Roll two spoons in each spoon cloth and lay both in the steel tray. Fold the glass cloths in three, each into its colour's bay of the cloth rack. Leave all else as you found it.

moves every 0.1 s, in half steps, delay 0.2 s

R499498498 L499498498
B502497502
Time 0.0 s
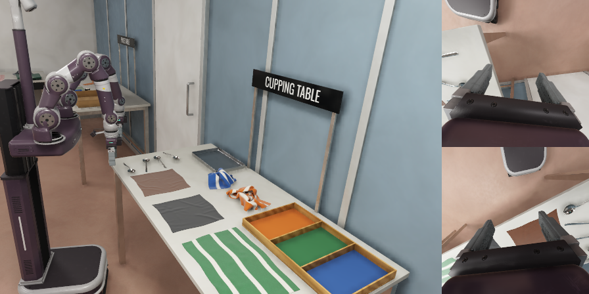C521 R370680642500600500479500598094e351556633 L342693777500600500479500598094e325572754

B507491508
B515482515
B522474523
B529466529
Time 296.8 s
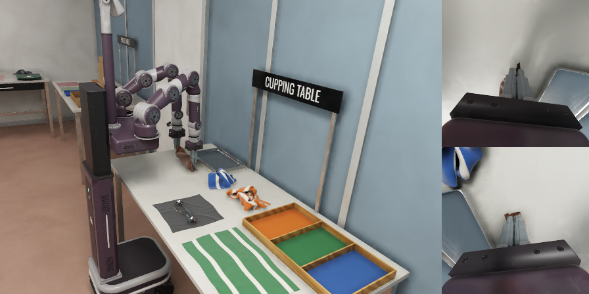C521 R468705710500600500414500449006e458579699 L437705759500600500584500554006e426579754

hold
hold
hold
hold
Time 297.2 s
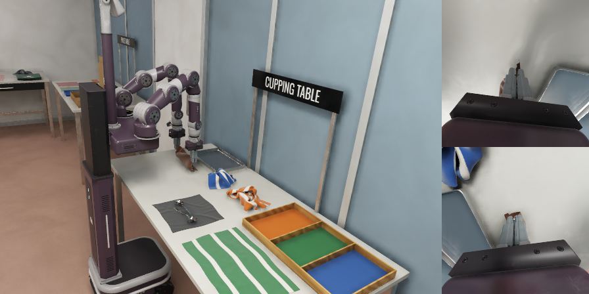C521 R468705710500600500414500449006e458579699 L437705759500600500584500554006e426579754

hold
hold
hold
hold
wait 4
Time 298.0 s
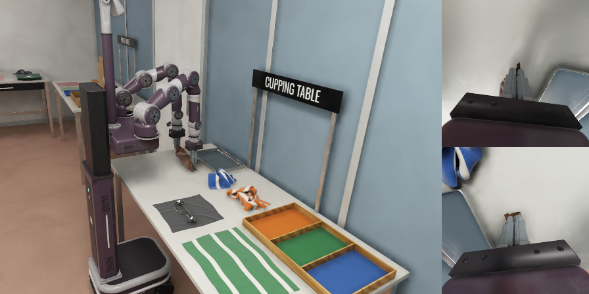C521 R468705710500600500414500449006e458579699 L437705759500600500584500554006e426579754

hold
hold
hold
hold
hold
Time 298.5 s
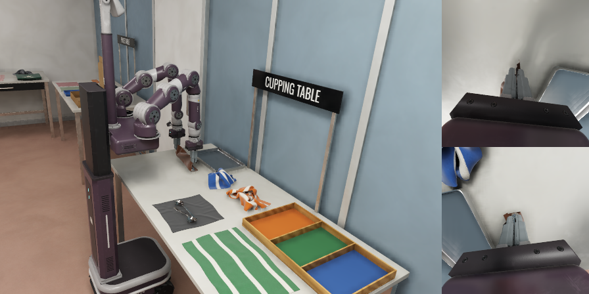C521 R468705710500600500414500449006e458579699 L437705759500600500584500554006e426579754

hold
hold
hold
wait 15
R504490501 L506498502
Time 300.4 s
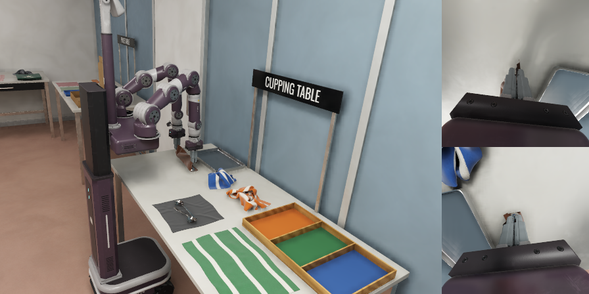C521 R468705710500600500414500449006e458579699 L437705759500600500584500554006e426579754

R509482504 L515496506501500498500
R515476506501500498500 L526496508
R524472507 L532496510501500498500
R535474513502502497500 L542496513503500495500
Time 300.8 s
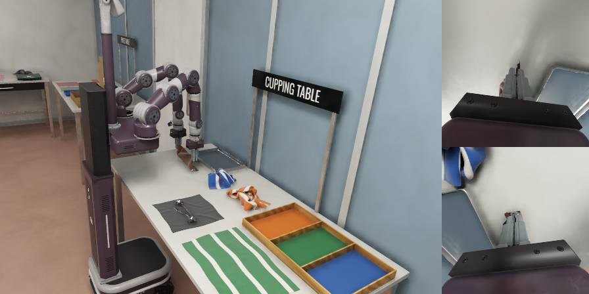C521 R470702711501600500414501449006e458577697 L441705761501600500584499554006e426579754

R546480518503502495500 L552496517506500492500
R552488520505500493500 L552498520505500493500
R554496521503500492500 L551498521503500492500
R555498522503500492500 L551498521503500492500
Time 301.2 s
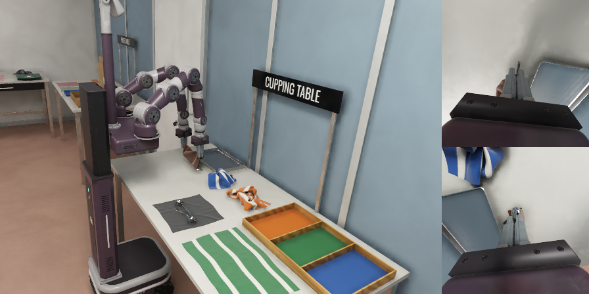C521 R480698715503600503414504449006e460575695 L451705765504600503584495554006e428581753

R555496519505500493500 L551496521505500493500
R555498519506500492500 L551496519505500493500
R555498519504500491500 L552498517504500491500
R557500520504500491500 L549498517504500491500
